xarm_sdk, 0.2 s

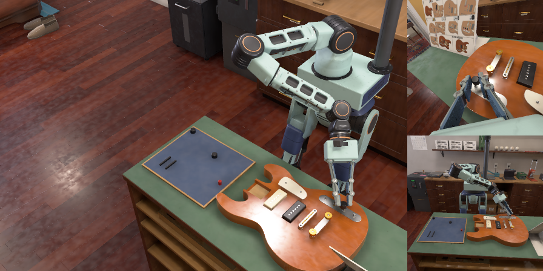R 451 321 933, 61 52 -59, 65 -76 0, 21. Base. Camera 1390 715 2097, -51 -54 -67, -68 73 -7
arm.set_servo_cartesian([450.9, 320.9, 933.5, -179.6, -53.8, 39.9])
arm.set_gripper_position(129)
base.move(0.0, 0.0, 0.0)

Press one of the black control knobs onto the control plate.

arm.set_servo_cartesian([445.2, 348.5, 930.5, -179.6, -53.8, 40.4])
arm.set_gripper_position(68)
base.move(-0.1, -0.1, 0.0)
